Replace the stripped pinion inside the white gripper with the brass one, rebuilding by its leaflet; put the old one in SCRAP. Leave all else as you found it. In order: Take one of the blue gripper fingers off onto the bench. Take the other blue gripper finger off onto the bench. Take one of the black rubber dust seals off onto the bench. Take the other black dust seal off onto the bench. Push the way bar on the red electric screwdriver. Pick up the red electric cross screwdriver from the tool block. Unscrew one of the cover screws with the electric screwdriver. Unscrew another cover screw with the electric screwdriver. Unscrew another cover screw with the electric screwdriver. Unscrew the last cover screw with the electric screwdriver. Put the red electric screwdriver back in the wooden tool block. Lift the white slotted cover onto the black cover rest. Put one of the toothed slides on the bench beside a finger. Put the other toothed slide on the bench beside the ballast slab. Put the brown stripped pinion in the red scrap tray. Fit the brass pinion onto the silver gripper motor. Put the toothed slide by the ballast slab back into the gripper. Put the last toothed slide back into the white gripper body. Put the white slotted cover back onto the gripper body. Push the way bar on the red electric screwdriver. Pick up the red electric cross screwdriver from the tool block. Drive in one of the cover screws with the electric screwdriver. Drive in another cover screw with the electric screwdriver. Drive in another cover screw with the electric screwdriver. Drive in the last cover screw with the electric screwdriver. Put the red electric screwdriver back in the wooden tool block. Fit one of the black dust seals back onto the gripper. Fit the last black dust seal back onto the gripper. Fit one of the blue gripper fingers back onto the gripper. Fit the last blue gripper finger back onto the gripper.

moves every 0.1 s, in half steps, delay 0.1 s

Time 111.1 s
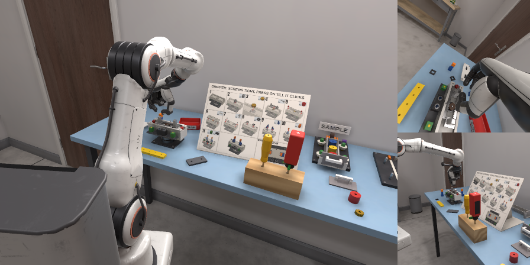C527 R460609510494600504414493551011t524543654i525590656m509562606r486557594l470556585e467530398

hold
hold
hold
R498512499501498498500
R497526501
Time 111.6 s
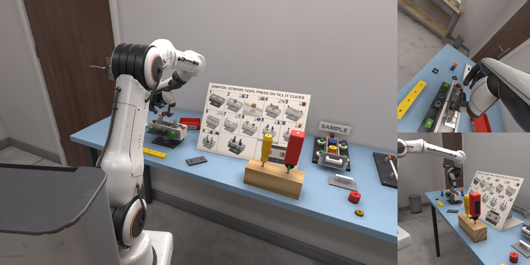C527 R460610510493600503413493548011t524543654i525590656m509562606r486557594l470556585e467531399

R498530499
R499522497
hold
hold
R501498498
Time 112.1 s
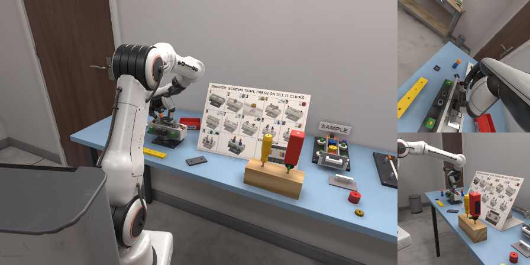C527 R460617510494600503412493547011t524543654i525590656m509562606r486557594l470556585e467531400

hold
Rt500503500i500498500
Rt500505500i500495500
R499498497
Rt500503500i500495500
Rt500502500i501495500
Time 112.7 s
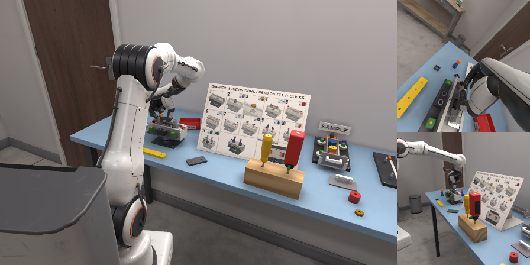C527 R460617510494600503412493547005t524548654i525586657m509562605r486557594l470556585e467531400

Rt500502500i501495500
Rt500503500i501495500
Rt500503500i500495500
Rt500499500i500499500
Rt501503498i501496497m500500498r500500498l500500498
Rt501508496i501492495m500499495r500500496l500500496
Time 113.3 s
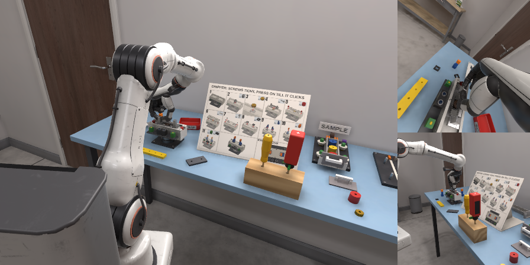C527 R460616510494600503412493547000t524550655i526580657m509562605r486557594l470556585e467531400

Rt502512495i502490494l501500496
Rm500500495r499500496l501501496
Rt501511495i502489495m500500495r499500496l501501496
Rr500500496
Rt501511495m500500496r500501496l500501497
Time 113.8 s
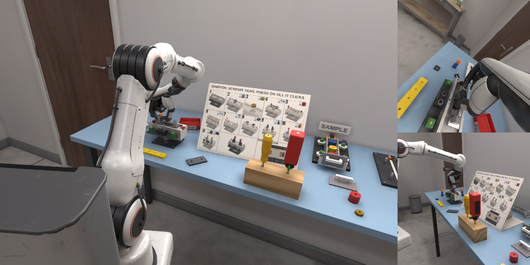C527 R460617510494600503412493547000t525551654i527579656m509561598r486557588l470557579e467531400

Rm500500496r500501496l500501497
R501496498
R501488498m500500496r500501496l500501497
R501476498
R499466497m500501497r500501497l500501498
